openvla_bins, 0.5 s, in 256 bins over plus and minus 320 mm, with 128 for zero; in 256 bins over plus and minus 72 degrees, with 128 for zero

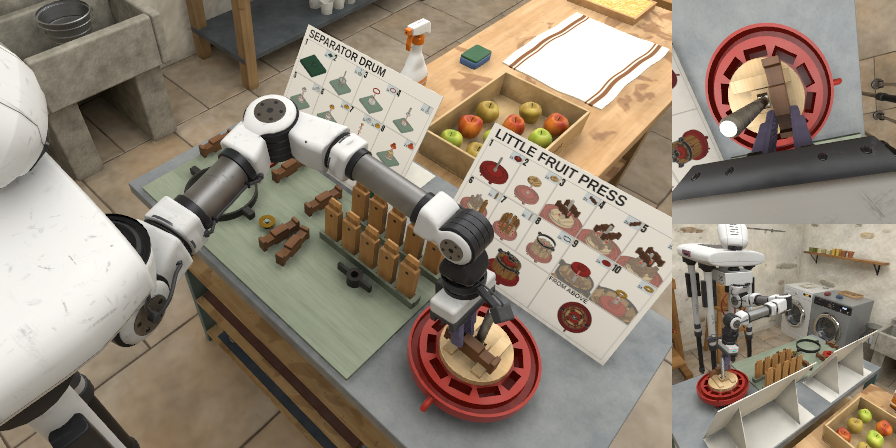R 217 189 902, 14 76 63, -72 52 -46, 19. Base. Camera 931, 2 -66 -75

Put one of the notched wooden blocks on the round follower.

128 129 130 128 128 128 0 128 128 128
